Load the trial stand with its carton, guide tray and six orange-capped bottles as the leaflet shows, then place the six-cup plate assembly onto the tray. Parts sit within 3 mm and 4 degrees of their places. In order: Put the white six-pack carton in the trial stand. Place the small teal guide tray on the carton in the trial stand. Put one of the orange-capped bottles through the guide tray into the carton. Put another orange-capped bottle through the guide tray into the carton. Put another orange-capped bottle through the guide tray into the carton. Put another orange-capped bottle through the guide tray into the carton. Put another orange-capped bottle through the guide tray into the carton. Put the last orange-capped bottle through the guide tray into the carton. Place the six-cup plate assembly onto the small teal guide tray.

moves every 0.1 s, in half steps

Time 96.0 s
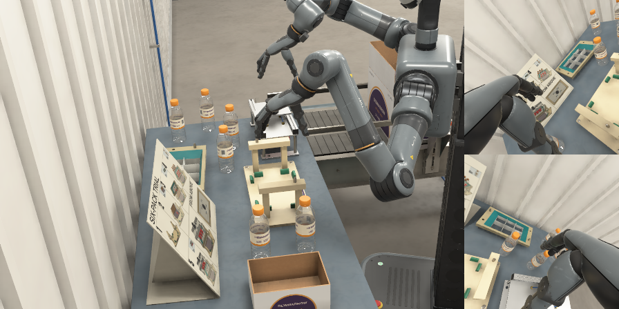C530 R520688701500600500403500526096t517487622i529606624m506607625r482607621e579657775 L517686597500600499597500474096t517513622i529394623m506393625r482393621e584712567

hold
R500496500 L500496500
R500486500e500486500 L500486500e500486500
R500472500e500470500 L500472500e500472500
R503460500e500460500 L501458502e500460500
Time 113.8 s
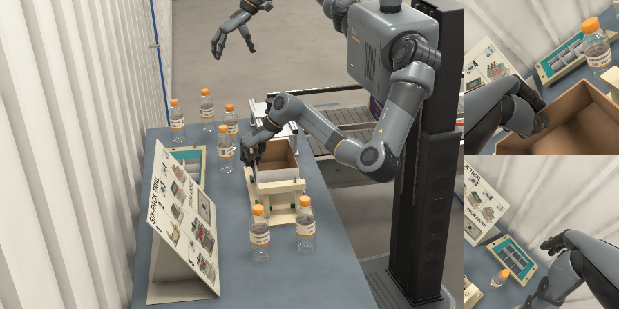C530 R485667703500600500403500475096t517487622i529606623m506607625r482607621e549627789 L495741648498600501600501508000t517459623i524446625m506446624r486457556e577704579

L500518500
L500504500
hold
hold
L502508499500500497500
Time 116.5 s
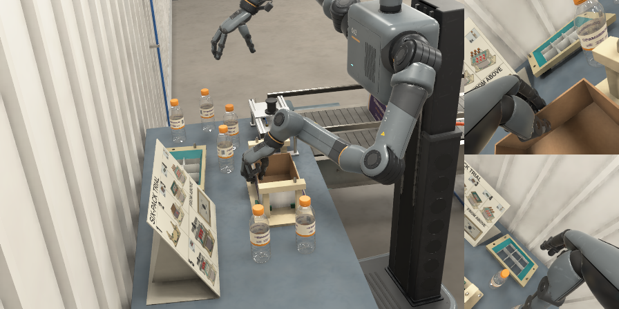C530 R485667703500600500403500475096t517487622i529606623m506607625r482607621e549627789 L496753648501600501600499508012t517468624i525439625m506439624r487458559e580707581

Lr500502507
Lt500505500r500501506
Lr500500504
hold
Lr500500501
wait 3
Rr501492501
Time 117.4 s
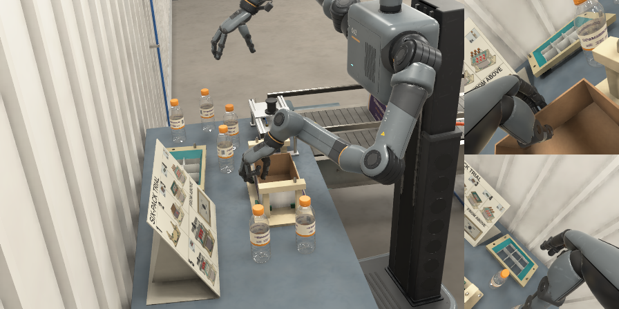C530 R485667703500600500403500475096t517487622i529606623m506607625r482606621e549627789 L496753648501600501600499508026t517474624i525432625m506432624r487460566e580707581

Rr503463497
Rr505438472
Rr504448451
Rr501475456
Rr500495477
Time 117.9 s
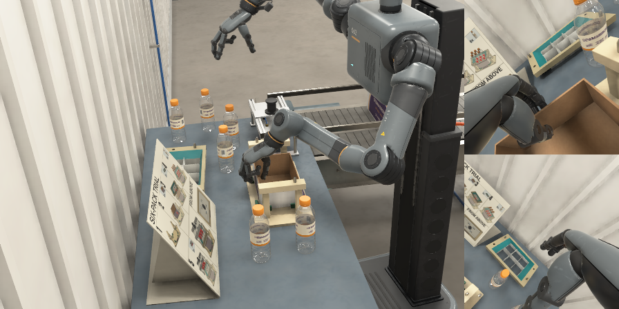C530 R485667703500600500403500475096t517487622i529606623m506607625r487540574e549627789 L496753648501600501600499508026t517474624i525432625m506432624r487460566e580707581

Rr500498492
Rr500500495
R492510499t500501500i500499500m500499500 L500484500
R477530493498502501500t500507502i500497501m500497501r500501497 L502458499e490486490
R461554485500504503500t500503501i500499500m500498500r500500499 L501430489e487478480
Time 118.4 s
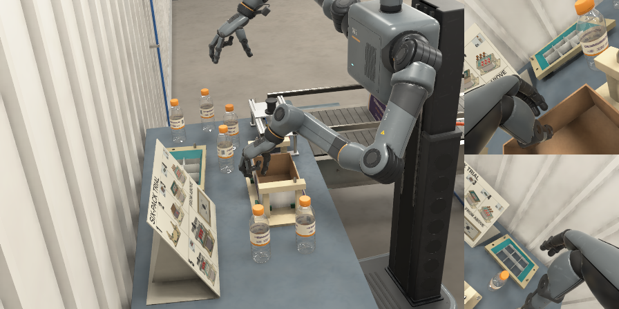C530 R482671702499600499403499476096t517490623i529604624m506605625r487540567e547628788 L496747648500600501600500508026t517474624i525432625m506432624r487460566e579706580

R447572480500506503500i500499501m500498500 L502410476
R439580479500506503500 L505408458
R439582479501506504500 L510420434
R441582480499506506500 L515438415
R441582480499506506500 L517456404e551458438
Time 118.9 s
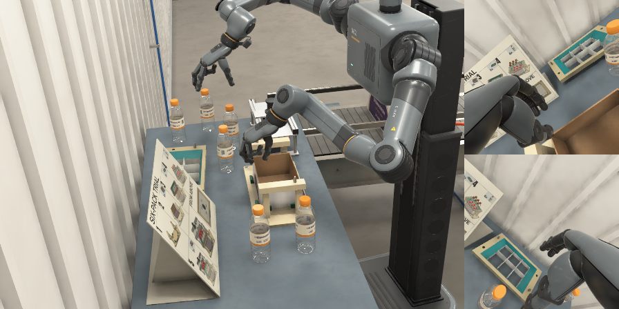C530 R465693696497600499402497481096t517490623i529603624m506604625r487540567e533639782 L499726631500600501600500508026t517474624i525432625m506432624r487460566e583698569

R439582479499506506500 L516468397
R439582479499506506500 L515472395
R438582482499506506500 L516474397
R438582482499508506500e464538460 L516476397
R440582481499508506500e466538456 L516476397
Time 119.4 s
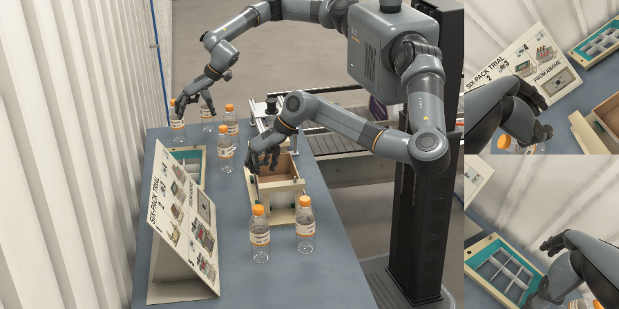C530 R448716691493600499401493487096t517490623i529603624m506604625r487540567e522652771 L503718602501600501600499508026t517474624i525432625m506432624r487460566e601684555

R439580479499506506500e469544453 L515474395498500501500
R439582479499506506500e473550448 L517474394e560430476
R437580480499506506500 L515476395e559428482
R438580482499506506500 L515476395
R441580482499506506500 L515476395
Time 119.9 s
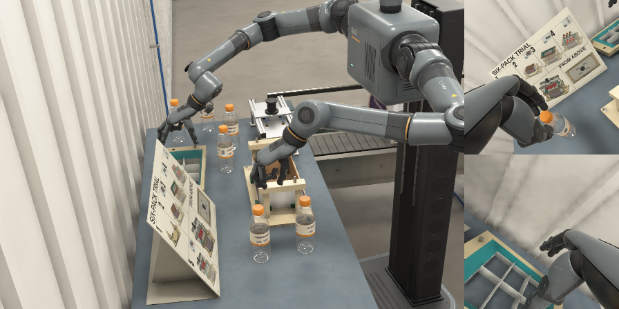C530 R431738685490600499401490493096t517490623i529603624m506604625r487540567e514664756 L507711573500600501600500508026t517474624i525432625m506432624r487460566e618666549

R448570485499506506500 L517474394
R460554488499506506500 L517474394
R475532491 L516474397
R490512497 L516474397
L518474395
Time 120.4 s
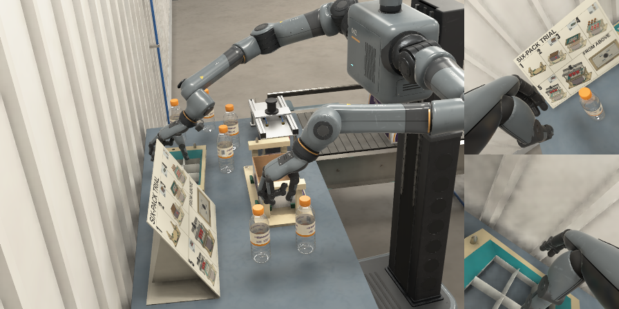C530 R424749682488599499401488496096t517490623i529603624m506604625r487540567e511671744 L512704544500600501600500508026t517474624i525432625m506432624r487460566e626656549

L518474395
L516474397
R499500498 L515474395497500500500
L515478408
L512484430
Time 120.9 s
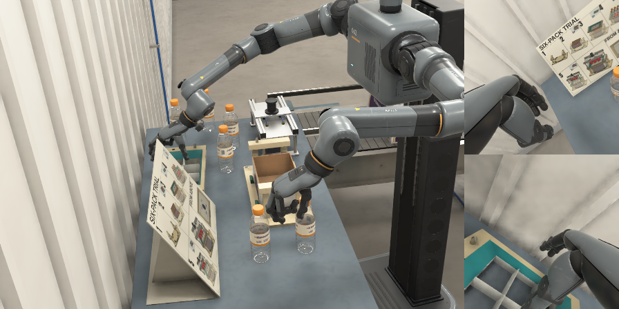C530 R423749682488599499401488496096t517490623i529603624m506604625r487540567e511671744 L516698517500600500600500507026t517474624i525432625m506432624r487460566e624656549

L507490457
hold
hold
R500500503
L498500501
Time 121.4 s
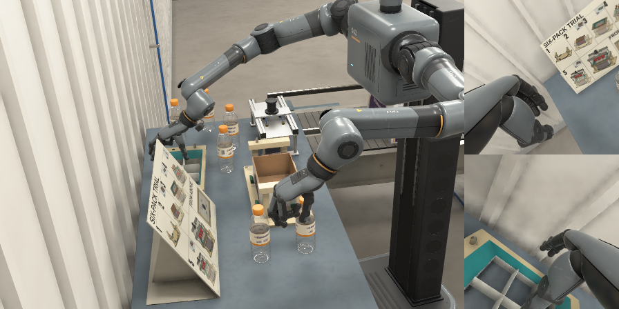C530 R423749683488599499401488496096t517490623i529603624m506604625r487540567e511671744 L517697513500600500600500508026t517474624i525432625m506432624r487460566e623656548

hold
hold
R499516506500502497500
R499534508
R499550506
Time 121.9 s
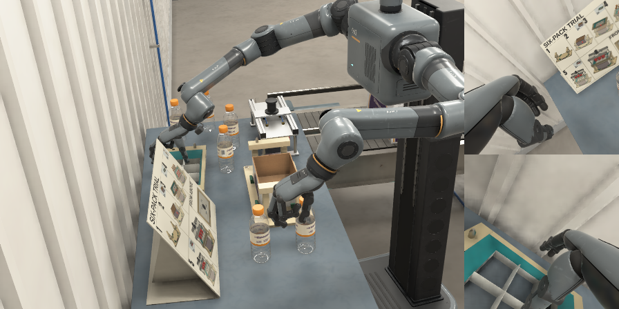C530 R423754684489599500401489497096t517490623i529603624m506604625r487540567e512673743 L517697513500600500600500508026t517474624i525432625m506432624r487460566e622656548

R500556500
R500554497 L502500499
R500544497500500500500
R500524500
hold
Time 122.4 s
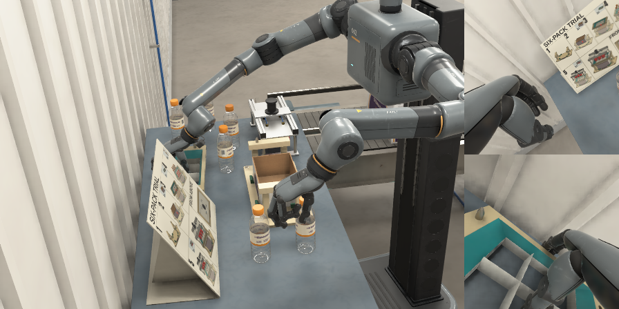C530 R423765683489599500401489497096t517490623i529603624m506604625r487540567e513679737 L517697513500600500600500508026t517474624i525432625m506432624r487460566e623656548

hold
hold
R501500502 L498498501
Rt500502501i500496501m500498500
Rt500508501i500498501m500492500
Rt500512501m500489500
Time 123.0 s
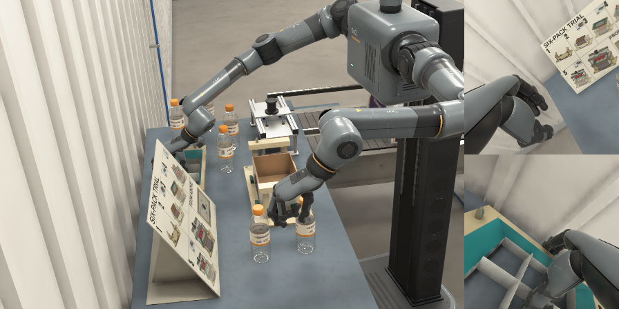C530 R423765684489599500401489497090t517494623i529603624m506599625r487540567e513679737 L516697513500600500600500508026t517474624i525432625m506432624r487460566e622656548

Rm500489500
Rt500502501i500495501m500499500
Rt500512502i499488503m500494500r500501498
Rt500522502i499483503m500488499r500500497
Rt501528501m500486499r500500497
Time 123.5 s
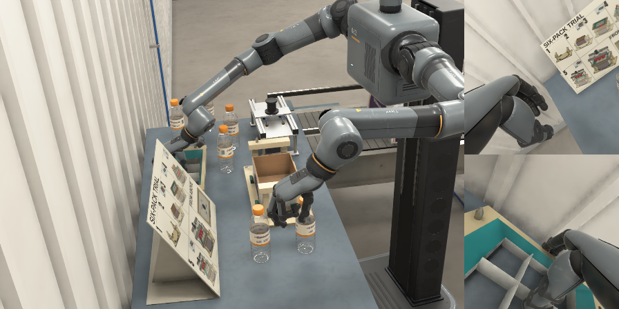C530 R423765684489599500401489497079t516500625i528598626m506594625r487540564e513679737 L516697513500600500600500508026t517474624i525432625m506432624r487460566e622656548

Rt502530500i499485502m500485499r500500497
Ri499485501r500500497
Ri499485501m500485499r500500497
Rr500500497
hold
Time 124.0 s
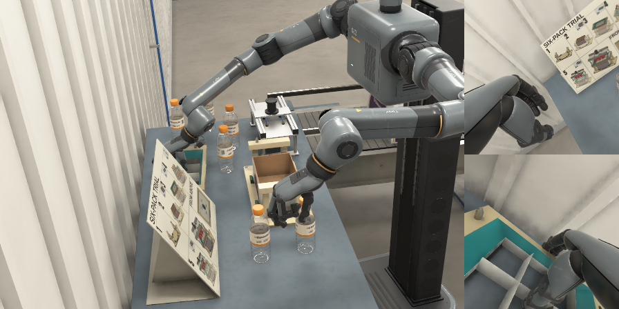C530 R423765684490599500401490497077t516501625i528595625m506594625r487540560e513679737 L516697513500600500600500508026t517474624i525432625m506432624r487460566e622656548

R500496500i499488502r500501497
R501478502
R500454500
R499424498i499488501r500501499
R502400499
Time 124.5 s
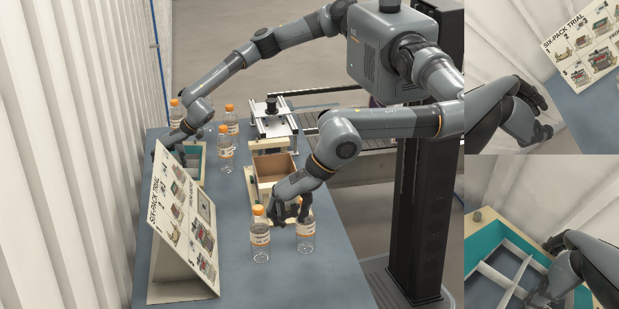C530 R423754684489599500401489497076t517501625i528594626m506594625r487542557e512675741 L516697513501600500600499508026t517474624i525432625m506432624r487460566e622656548

R502388499 L507500500
R503386498
R509388498e499458531
R516392501 L500498500
R535400503
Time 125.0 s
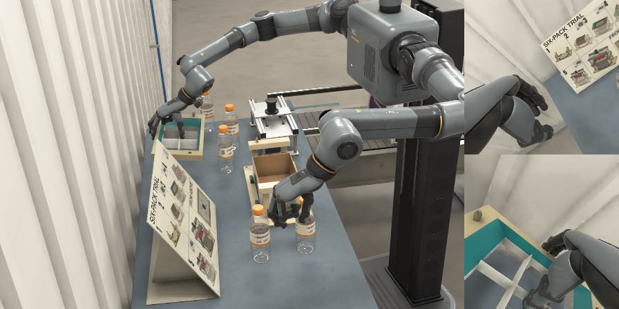C530 R426726684488599500401488497076t517502625i528594626m506594625r487542557e512662751 L516697513501600500600499508026t517474624i525432625m506432624r487460566e623656548

R556412504499498496500
R582438508
R596460507499498496500 L501498502
R604476501499498496500
R604480494499498496500
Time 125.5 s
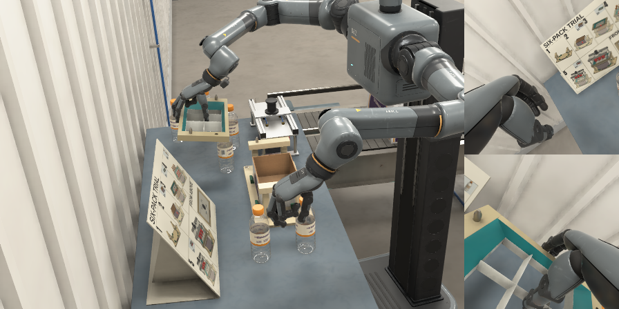C530 R450714685489599499401489495076t517502625i528594626m506594625r487542557e518653765 L516697514500600500600500508026t517474624i525432625m506432624r487460566e622656548

R603482484499496496500 L504500499
R602482475499496496500
R600482466
R595482457501498494500
R591482448500496493500
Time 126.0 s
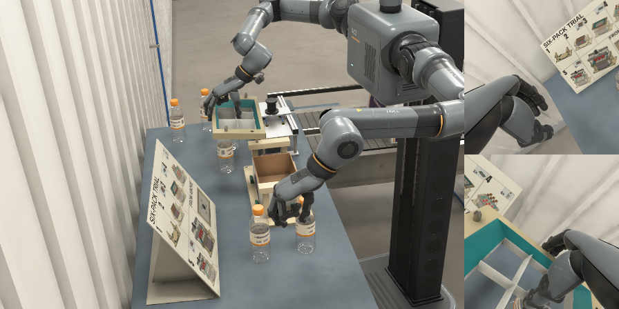C530 R476710677491600498401491492076t517502625i528594626m506594625r487542557e519651768 L517697513500600500600500508026t517474624i525432625m506432624r487460566e623656548

R588482440
R583482434499496496500
R579484429 L502500499
R574488425499498496500
R567500426499496496500
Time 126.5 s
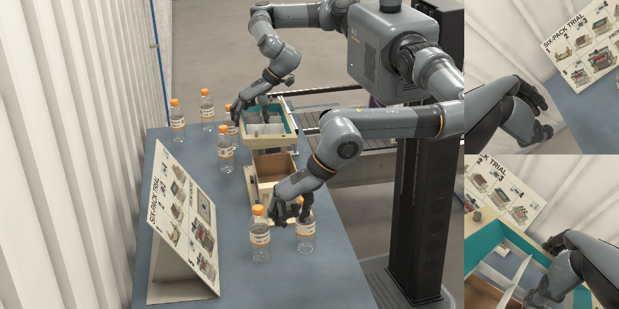C530 R498708658493600496401492490076t517502625i528594626m506594625r487542557e511654752 L517697513500600500600500508026t517474624i525432625m506432624r487460566e623656548

R550534444 L500500500
R533568464
R516584485500500497500t500528500i500490502m500484499r500501500e503552475 L500498503
R505578496i500490502
R502560503i500489501
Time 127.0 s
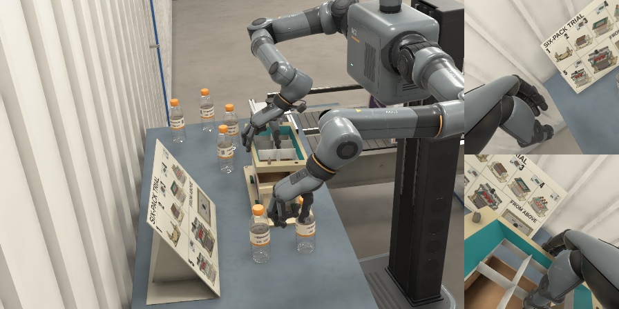C530 R503727651494600497401493489076t516502625i528595626m506594625r486543556e509665741 L516697513500600500600500508026t517474624i525432625m506432624r487460566e622656548

R500538503
R503516500t502528500i500489501
Ri500490501
L503500500
R500494500
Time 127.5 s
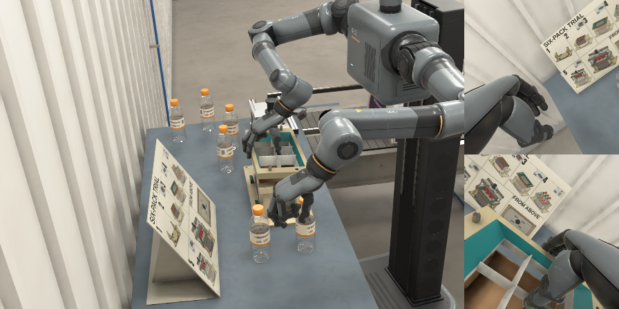C530 R504731651494600497401493489076t516501625i528594626m506594625r486543557e510668741 L517697513500600500600500508026t517474624i525432625m506432624r487460566e622656548

R500494500500500497500
hold
Ri500490501m499484499
Ri500490501m499484499
R501496502i500490501m499484499
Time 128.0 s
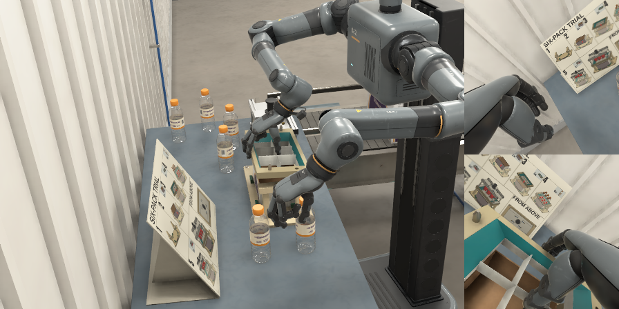C530 R503731651494600497401494489076t516501625i528594626m506594625r486543557e510668741 L517697513500600500600500508026t517474624i525432625m506432624r487460566e623656548

Ri500490501m499484499
R502496503i500490501m499484499
Rt503528500i500490501m499484499
Ri500490501m499484499
Ri500490501m499484499
Ri500490501m499485499
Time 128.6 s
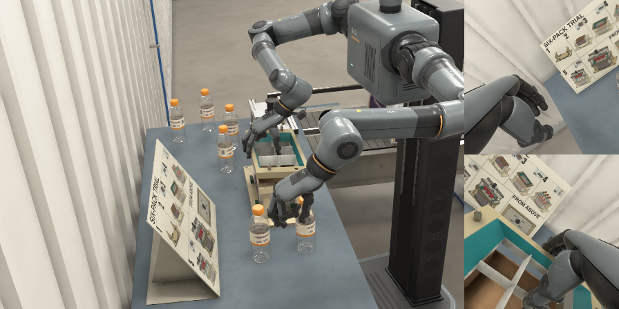C530 R504731651494600497401494489076t517501625i528594626m506593625r486543557e510668741 L517697513500600500600500508026t517474624i525432625m506432624r487460566e623656548

R500494500502500496500t501528500i500490501m499485499
R498492497504500492500i500490501m499485499 L501498502
R496492495507500490500i501490501m499485499
R496492495509500488500i501490501m499485499
R496492495505500491500i501490501m499485499
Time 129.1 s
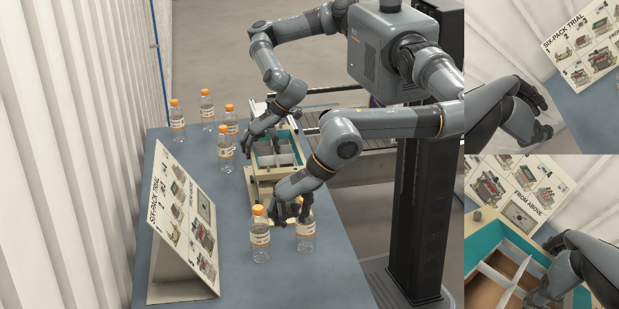C530 R503731650501600502401501489076t517501625i528594626m506594625r486543557e509667739 L517697513500600500600500508026t517474624i525432625m506432624r487460566e623656548

Ri501490501m499484499
Ri501490501m499484499
Ri501490501m499484499
Ri501490501m499484499
Ri501490501m499484499
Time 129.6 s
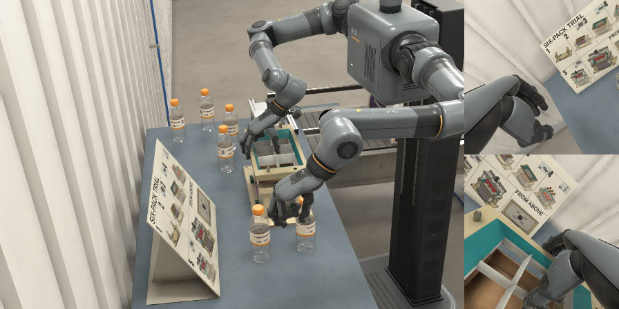C530 R503730650502600502401502489076t517501625i528594625m506593625r486543557e509667739 L517697513500600500600500508026t517474624i525432625m506432624r487460566e623656548

Ri501490501m499484499
Ri501490501m499484499
Ri501490501m499484499
R502494499i501490501m499484499
Ri501490501m499484499
Ri501490501m499484499
Ri501490501m499484499
Rt500528500i501490501m499484499
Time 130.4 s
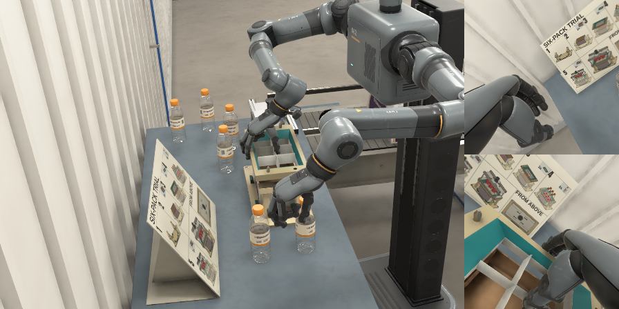C530 R503730650502600502401502489076t517501625i528594625m506594625r486543557e509667738 L517697513500600500600500508026t517474624i525432625m506432624r487460566e623656548

Ri501490501m499484499
R501498502i501490501m499484499
Rt501528500i501490501m499484499
R500500503i501490501m499484499
R500500503i501490501m499484499
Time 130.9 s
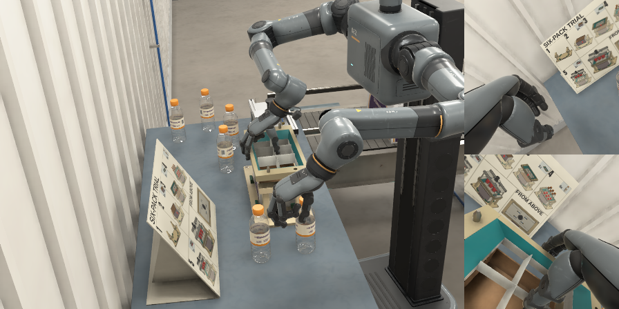C530 R503731650502600502401502489076t516501625i528594625m506594625r486543557e509667738 L517697513500600500600500508026t517474624i525432625m506432624r487460566e623656548

R501504502i501490501m499484499
R503508500t502528500i501490501m499484499
R503512500i501490501m499484499
R501514502i501490501m499484499
R501516502i501490501m499484499
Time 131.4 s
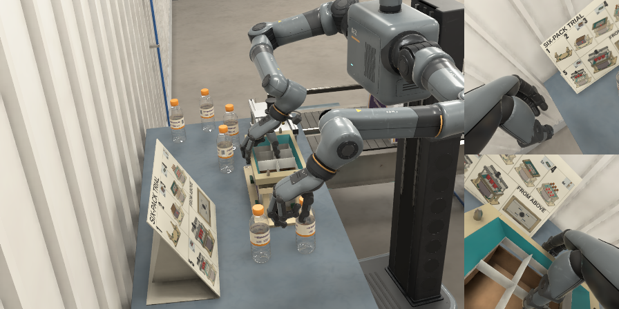C530 R503735650502600502401502489076t517502625i528594625m506594625r486543557e509669738 L517697513500600500600500508026t517474624i525432625m506432624r487460566e623656548

R501516502i501490502m499484499
R503510500i501490502m499484499
R503500500502500499500i501490501m499484499
Ri501489501m499484499 L502500499
Ri501489501m499484499
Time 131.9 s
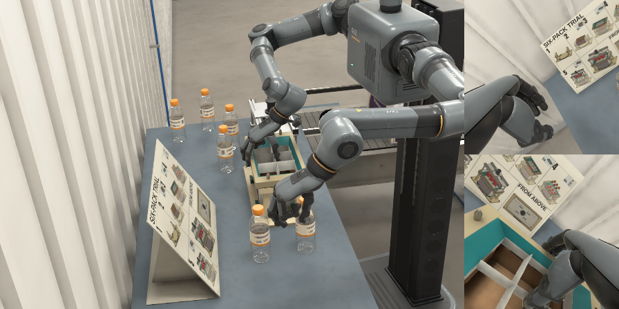C530 R503737650502600503401502489076t517502625i528595626m506594625r486543557e510670738 L517697513500600500600500508026t517474624i525432625m506432624r487460566e623656548

R500496500i501490501m499484499
Ri501490501m499484499
Ri501490501m499484499
Ri501490501m499484499
Ri501490501m499484499
Ri501490501m499484499
Ri501490502m499484499
Ri501490502m499484499
Rt501526500i501490501m499485499
R500500500500500500500t500512501i501495500m499493500
Rt500500501i500500499m500500501
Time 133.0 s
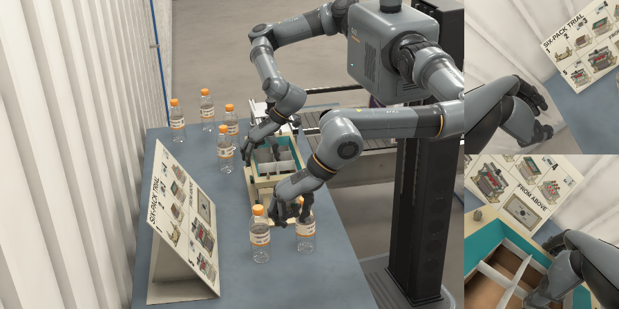C530 R503737650501600502401502489077t517501625i528595625m506594625r486543557e510670738 L517697513500600500600500508026t517474624i525432625m506432624r487460566e623656548

Rt500499500i500501500m500501500
Rt500499500i500502501m500502500
Rt500499500i500499501m500502500
Ri500502500m500502500
Ri500501500
hold
R501500502
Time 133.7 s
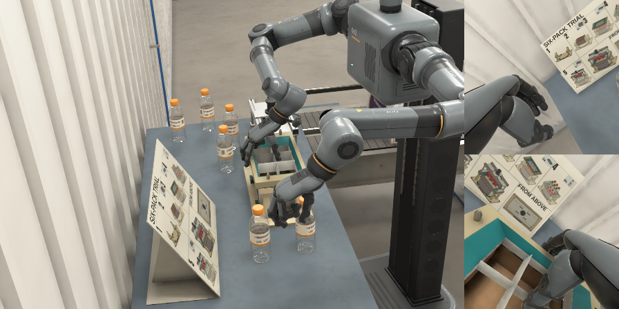C530 R503737650502600503401502489084t516498625i528600625m506598625r486543557e509670738 L517697513500600500600500508026t517474624i525432625m506432624r487460566e623656548

hold
hold
R502474499t500501501
R505452491500498500500
R517458459500484500500t501500500m500502500r500499502
R531476426500470500500t500496499i500501500m500504500r500499505
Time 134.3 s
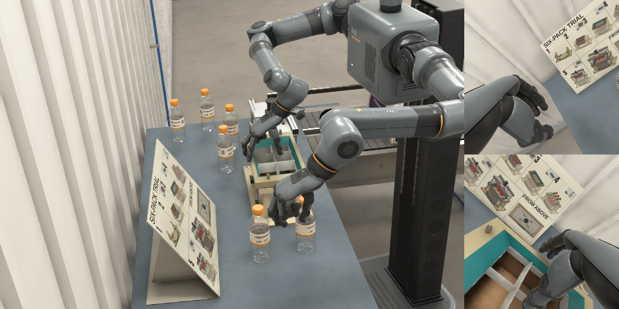C530 R505729644502600503402502481084t517499625i528599626m506599625r487542558e508667735 L517697514500600500600500508026t517474624i525432625m506432624r487460566e623656548

R535482405498464501500t500494499i500502500r500499505
R539484400497464500500t500495498i500502499m500502499r500499505e499502430
R542484400497462500500t500496499r500499505e504504429
R540484401497462500500r500499504e506500430
R538482402497462500500e511498429
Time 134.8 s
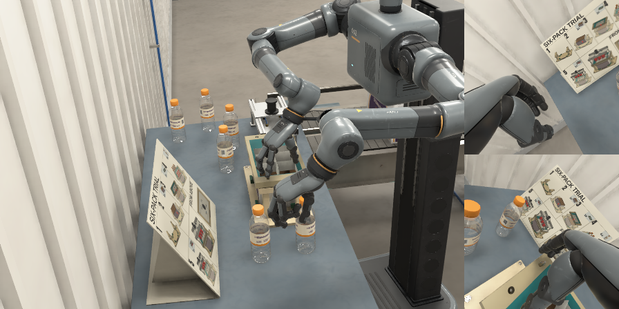C530 R516725616501600502415502448091t516492623i528597626m506602624r487541566e508666716 L517697513500600500600500508026t517474624i525432625m506432624r487460566e623656548

R539482400498462501500e515496428
R539484400498462501500r500500501e519498430
R539484400497462500500
R540484401496462501500
R536484406496464501500
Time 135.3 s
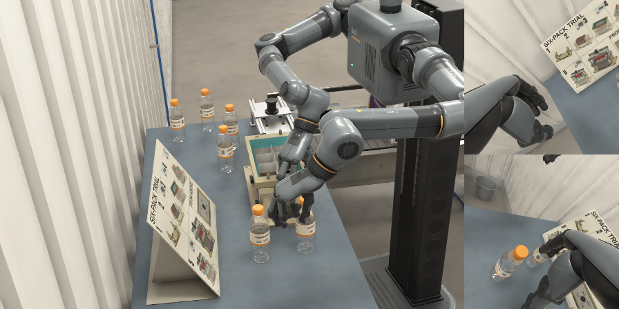C530 R527721589500600501439501421091t516492623i528597626m506602624r487541567e514665695 L517697513500600500600500508026t517474624i525432625m506432624r487460566e623656548

R530488424497472500500
R521490446497480500500
R509494473497488500500
R501498492
R498500501
